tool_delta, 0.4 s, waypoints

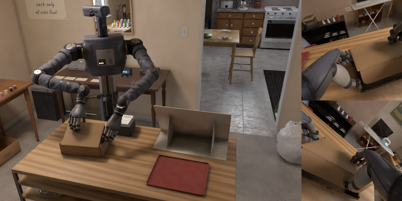R -431 821 1366, -3 99 -13, -20 -13 -97, 65, tips 14 5 124, 21 83 125, 4 86 125, -13 83 122, -28 83 109. L -280 856 1332, -41 91 6, 13 -1 99, 62, tips 17 -9 124, 21 -85 125, 4 -86 125, -12 -86 122, -28 -88 109. Base. Camera 945, -1 43 90, 100 3 0

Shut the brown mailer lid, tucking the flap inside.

R500503506500500500486t503507500i500499500m500500500r500500500l500501500 L495500512501499500502t494502500i500501500m500500500r500500500l500500500 B500500500
